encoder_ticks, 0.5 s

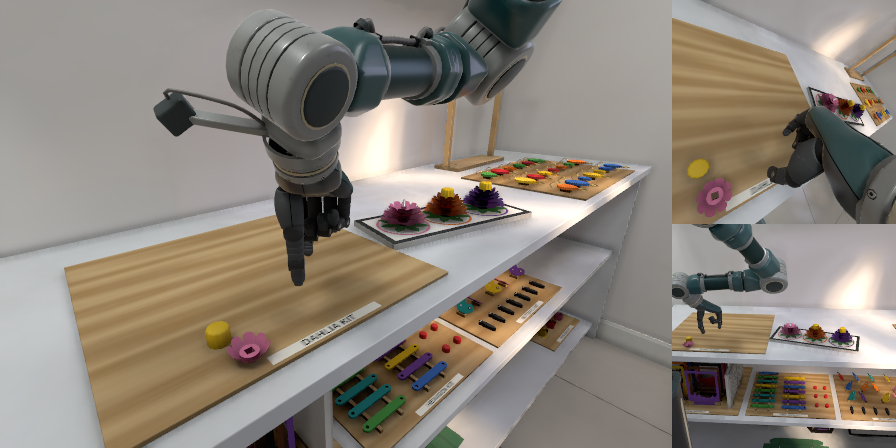R joints 37 38 -87 121 15 -115 138, 349 -125 79, 1 1 -100, 51 -86 0, 36, tips 15 11 124, 15 82 126, 6 43 74, -10 41 66, -21 39 60. Torso joints 810. Base. Camera 100 158 261, 54 -77 -35, -82 -57 -2
2474,2477,1064,3429,2219,735,3620,36,15,11,124,15,82,126,6,43,74,-10,41,66,-21,39,60,810,0,0,2048

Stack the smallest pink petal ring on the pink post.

2594,2305,898,3306,2371,736,3815,37,15,11,124,15,81,126,6,44,74,-10,40,65,-21,39,59,811,0,0,2048
